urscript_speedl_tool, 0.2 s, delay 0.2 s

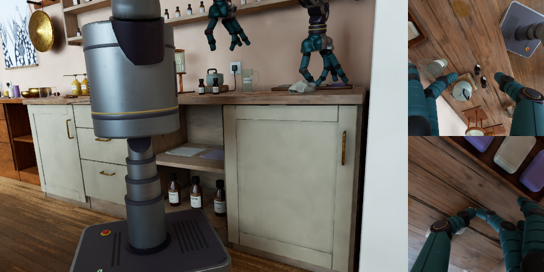R 577 38 1493, 5 99 16, 100 -5 4, 0, tips 0 -15 233, 37 124 232, 0 11 234, -37 139 227. L 116 -179 1665, 1 100 1, -82 1 -57, 104, tips 0 68 232, 37 -160 210, 0 -65 234, -37 -164 207. Camera 992, -1 20 98, 100 5 0

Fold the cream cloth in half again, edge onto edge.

speedl(in_tool([0.002, 0.001, 0.002, -0.02, -0.01, 0.02]), a=5) # right
rq_move(254) # right
set_thumb([0.000, 0.000, 0.000]) # right
set_index([0.000, 0.000, 0.000]) # right
set_middle([0.000, 0.000, 0.000]) # right
set_ring([0.000, 0.000, 0.000]) # right
speedl(in_tool([0.000, 0.000, 0.000, 0.00, 0.00, 0.00]), a=5) # left
rq_move(123) # left
set_thumb([0.000, 0.000, 0.000]) # left
set_index([0.000, 0.000, 0.000]) # left
set_middle([0.000, 0.000, 0.000]) # left
set_ring([0.000, 0.000, 0.000]) # left
